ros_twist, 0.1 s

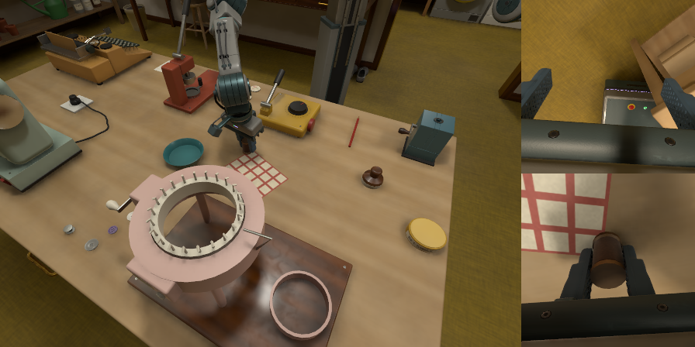R 398 -559 22, -11 14 -98, -80 -60 0, 28. L 724 239 203, 0 0 -100, 0 -100 0, 110. Camera 961 -674 551, -63 17 -76, 28 96 -1

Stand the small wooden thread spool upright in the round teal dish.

right_twist: {linear: {x: -0.001, y: -0.001, z: 0.060}, angular: {x: 0.00, y: 0.00, z: 0.00}}
right_gripper: {position: 0.000}
left_twist: {linear: {x: 0.000, y: 0.000, z: 0.000}, angular: {x: 0.00, y: 0.00, z: 0.00}}
left_gripper: {position: 0.110}
